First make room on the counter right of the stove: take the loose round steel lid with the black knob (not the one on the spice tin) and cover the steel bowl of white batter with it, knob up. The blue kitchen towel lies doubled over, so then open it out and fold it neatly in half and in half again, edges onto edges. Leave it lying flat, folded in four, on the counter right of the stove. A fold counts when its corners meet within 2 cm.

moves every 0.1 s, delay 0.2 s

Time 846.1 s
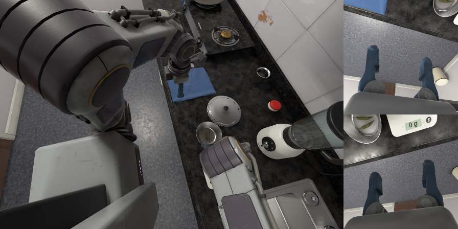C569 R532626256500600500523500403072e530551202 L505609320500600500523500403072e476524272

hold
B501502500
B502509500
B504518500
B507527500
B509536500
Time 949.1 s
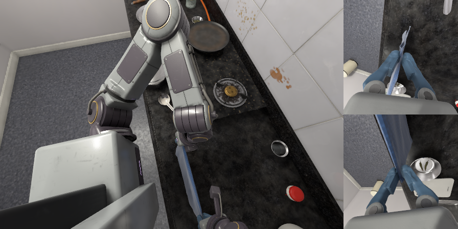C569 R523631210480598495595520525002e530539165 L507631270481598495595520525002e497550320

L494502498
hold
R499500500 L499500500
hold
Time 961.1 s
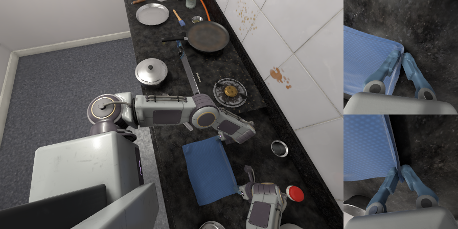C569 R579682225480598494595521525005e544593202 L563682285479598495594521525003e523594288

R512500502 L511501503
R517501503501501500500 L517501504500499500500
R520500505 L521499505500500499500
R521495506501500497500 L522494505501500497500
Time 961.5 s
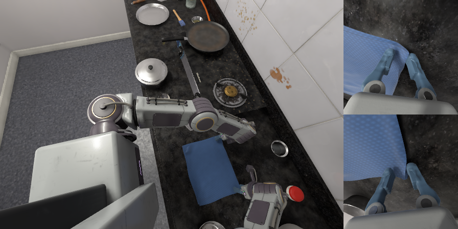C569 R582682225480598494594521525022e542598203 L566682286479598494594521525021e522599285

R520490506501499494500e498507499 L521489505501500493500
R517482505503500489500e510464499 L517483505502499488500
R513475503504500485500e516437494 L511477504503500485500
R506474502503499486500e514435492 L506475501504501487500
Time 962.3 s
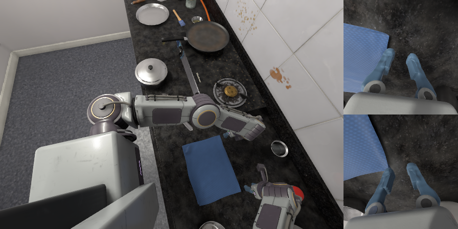C569 R591672228499600500597501526022e545585200 L575673288498600499596502526021e523590291

hold
hold
R497499500 L492500497
R494498500500500500504 L483500494500499500491
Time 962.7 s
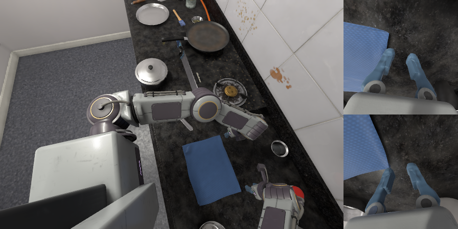C569 R591671228500600500597500526022e545584200 L575671288500600500597500525021e523589292

R488496500 L467500489
R483494500500500500506 L453499484500500500486
R478493500 L442498480
R477493499500501500500 L436497478500500500485
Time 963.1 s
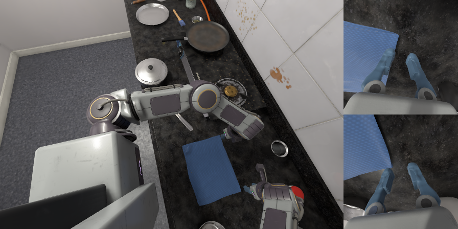C569 R588670228500600500597500526028e545580199 L566672285500600500597500526014e521584301

R476493500 L435499477
R476493500 L435503477
R476492501 L437507477
R477492501500500501503 L439511478
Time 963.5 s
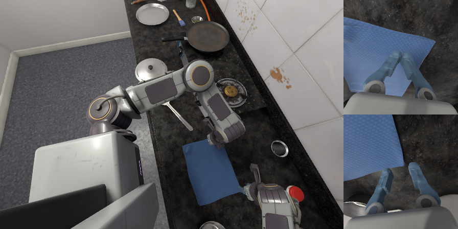C569 R579668228501600500597499525028e545573197 L543672276501600501597499526000e516580311

R480493501 L446515480
R484495501e500493494 L453518484
R489496501 L466520491
L477520497
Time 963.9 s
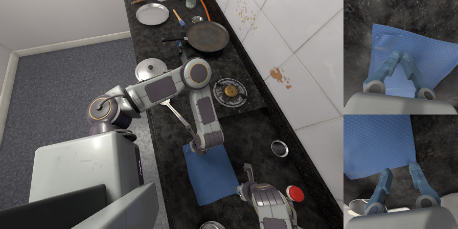C569 R572665228500600500597500525031e544568195 L525677270501600500596499526000e516583312

L486518501
L491514502
L495509502
L496505502
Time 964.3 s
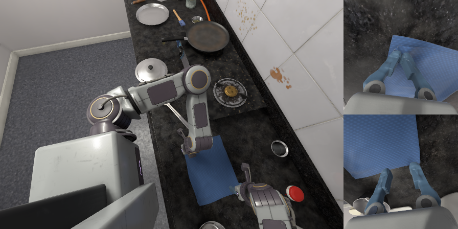C569 R571665228500600500597500525031e544567194 L521682270500600500596500526000e516588312

L495502503
L494501504
L491500506
L490499507e494504510
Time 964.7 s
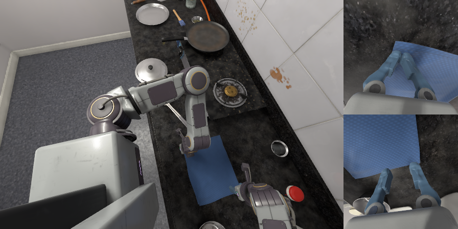C569 R571665228500600500597500525031e544567194 L519683271500600500597500526000e516589313

L489497508e494501511
L490494508
R498500501500501500500 L493487508500502500500
R495499503500503500503 L498479508500503500512
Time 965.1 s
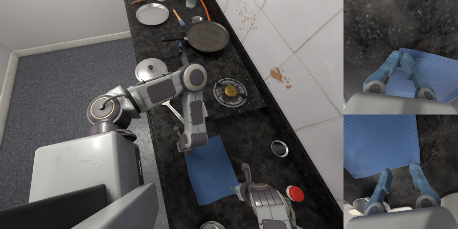C569 R571665228500600500597500525031e544567194 L515682273500600500597500526000e514589316

R487498509500508500500 L509474510500508500500
R479497515500513500506 L519472512500513500526
R471496521500518500500 L529472515500518501500
R466496524500522500503 L536472517500522501530
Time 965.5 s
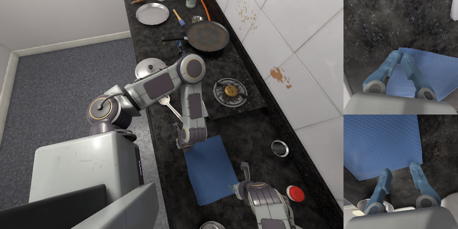C569 R567664231500600500599500515037e544566195 L518673277501600500599500516013e512582319

R464496526500524500500 L539474518500524501500
R463496527500524500500 L541476518500524500514
R463496527500524500500 L541481517500524500500
R464496526500524501500 L543486517500524499500
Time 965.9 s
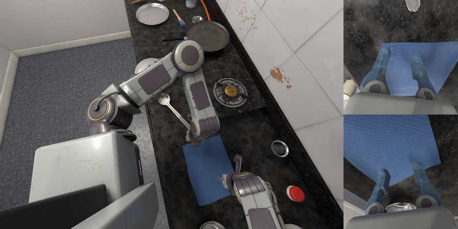C569 R556663239501600500600499492040e542566198 L529665282499600500600501492040e509573321

R466497526500524501500 L543492516500524500500
R467497526500524501500 L544495516500524499500
R467498525500523500500 L543497516500524499500
R469498524500522500500 L540497515500523499500
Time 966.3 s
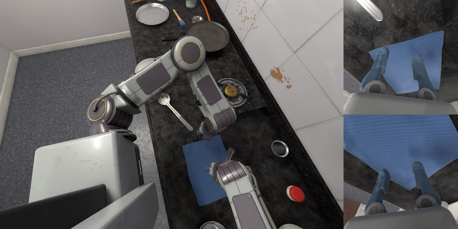C569 R545661247500600500593500464040e540567204 L544662288499600500594501465040e511570318

R475499519500518500500 L532498512500518499500
R483499514500513500500 L523499509500513499500
R490499507500507500500 L513499505
L506500502
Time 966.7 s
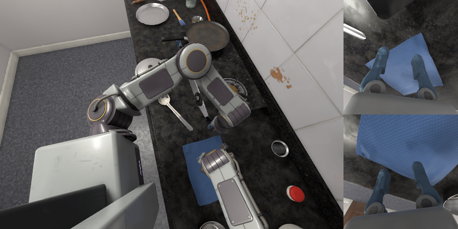C569 R536661254501600500583499445040e537569209 L555661292500600499584500445040e514570313

R498500501 L502500500501501500500
hold
L500500500
hold
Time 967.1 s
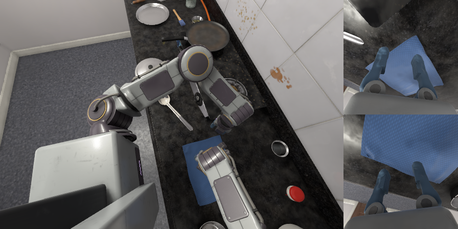C569 R534661255501600500582499442040e537569210 L557661293500600500582500443040e514570312

B499502497
B498505488
B497510476
B496515463
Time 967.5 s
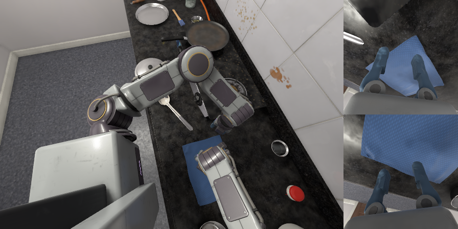C569 R534661255501600500581500442040e536569210 L557661293500600500581500442040e515570312

B495520452
B494524442
B493527434
B492530427
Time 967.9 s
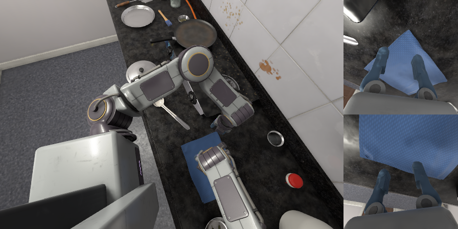C569 R533658255501600500577500436040e533566210 L558658291500600500577500436040e516567313

B492531424
B492532422
B492532423
B492530426
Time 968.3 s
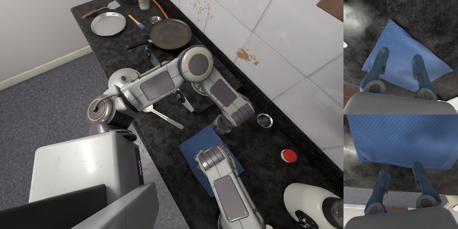C569 R535661255501600500576500436040e535569210 L560661291500600500577500436040e518571314

B493528431
B494525438
B495522447
B495517458
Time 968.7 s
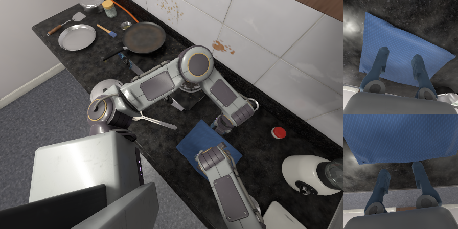C569 R534660253501600500578500437040e533568208 L559660289500600500578500437040e518569311

B496512470
B497506483
hold
hold
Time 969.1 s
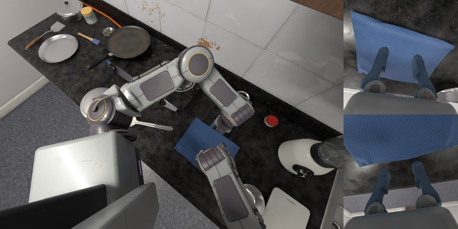C569 R534661255501600500581500442040e536569210 L556661293500600500582500442040e514570312

hold
hold
hold
R500506500 L502506500
R501514501 L504514500
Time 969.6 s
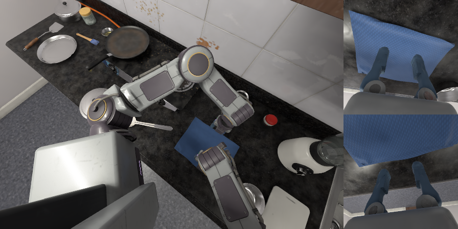C569 R534663256501600500582500442040e536571211 L557662294500600500582500443040e514572313

R501527502500501500500 L507528500500501500500
R502538504 L510539501500502500500
R502544504500502500500 L512545501
R502544504e500540508 L511544501
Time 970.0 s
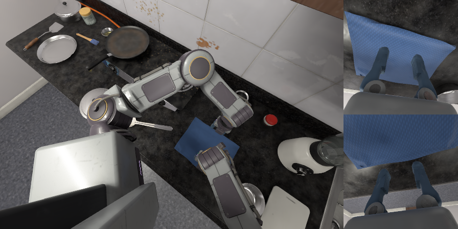C569 R535668257500600500581500442040e536576213 L558668294500600500582501442040e517577311

R501536502e501536504 L508537500500501499500
R500527501501501500500 L505527500
R500517501 L503517500
R500509501500500500491 L501509500500500499490
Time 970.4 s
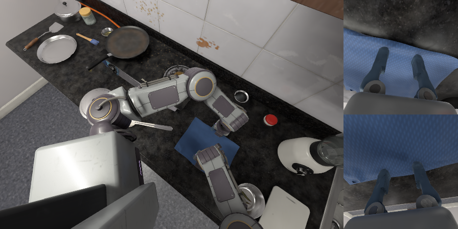C569 R535682258500600500581500441040e536588216 L562682294499600500581501441040e520588306

R500504501500500500500 L500504500
R499503501500500500490 L499501501500500500490
R498502501500500500490 L498501501500500500490
R497502501500500500490 L497501501500500500490
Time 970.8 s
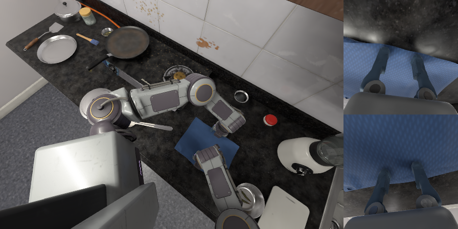C569 R535685258500600500580500441032e536590216 L562685294500600500581500441032e520590306

R497502501500500500490 L497501501500500500490
R498502500500500500490 L498501501500500500490
R499501500500500500492 L499500501500500500492
R499501500500500500495 L499500500500500500495
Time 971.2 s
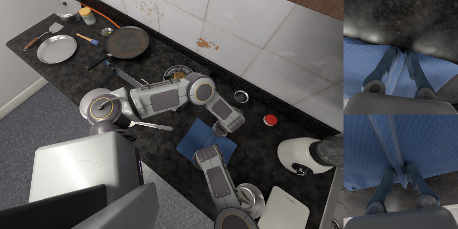C569 R535685259500600500580500441015e535590217 L561685295500600500580500441015e519589306

hold
R499500500501500500495 L500500500500500500495
hold
hold
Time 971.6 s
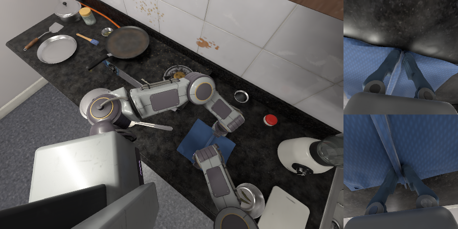C569 R534685259500600500580500441004e535590217 L561685295500600500580500441004e519589306

hold
hold
hold
L499500500
